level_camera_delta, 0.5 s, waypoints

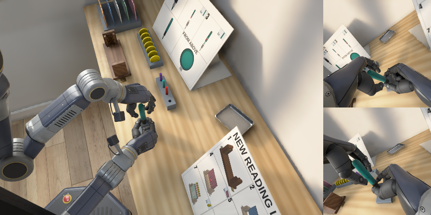R -113 818 467, -13 34 93, 99 0 14, 3, tips 16 34 124, 16 60 126, 6 45 63, -10 43 56, -22 42 51. L -113 764 471, -1 100 0, -89 -1 -46, 29, tips 15 -24 124, 23 -68 125, 6 -69 125, -10 -42 60, -22 -40 55. Base. Camera 1666, -5 84 54, 100 6 0

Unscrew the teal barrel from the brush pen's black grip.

R501500500500500500497t504529488i506470485m500500500r500499499l501499500 L501500499499611499499t500499501i500500500m500500500r500501506l501501505 B500500500
